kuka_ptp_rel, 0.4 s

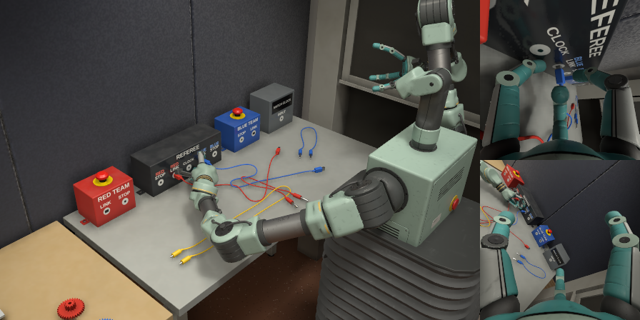R joints 161 4 106 142 26 140 38, 347 -311 386, 82 56 -7, 55 -75 36, 142, tips 0 -82 147, 71 41 147, -71 41 147. L joints 59 36 -68 73 -53 14 -57, 725 112 51, 70 -70 -17, 28 4 96, 45, tips 0 31 140, 39 -11 148, 18 11 96. Torso joints 279. Base. Camera -407 1164 1027, 58 -63 -53, -73 -68 1

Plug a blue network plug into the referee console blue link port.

L: PTP_REL {A1 -0.17, A2 1.30, A3 -0.30, A4 1.67, A5 0.06, A6 -0.59, A7 0.70}
L: GRIP(42.0)
L: SET_index({index_x -9.3, index_y -4.8, index_z -1.3})
SET_base({forward 0.3, left 0.0, turn_left -0.01})
